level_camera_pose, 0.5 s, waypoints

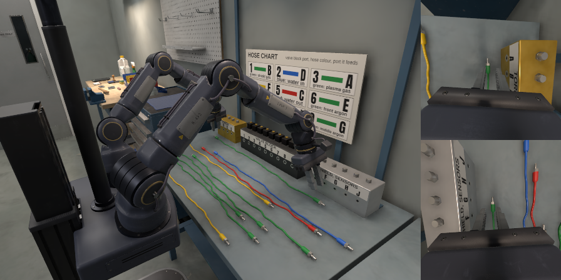R 324 504 710, 26 94 -24, -84 10 -53, 22. L -5 504 1298, 0 93 37, 91 -15 38, 22. Base. Camera 575, -3 41 91, 100 7 0
R581626427526594476416510447022 L499626575500593537591485538022 B500500500

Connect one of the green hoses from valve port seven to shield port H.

R582631427526594476415510449022 L500631575500593537591484539022
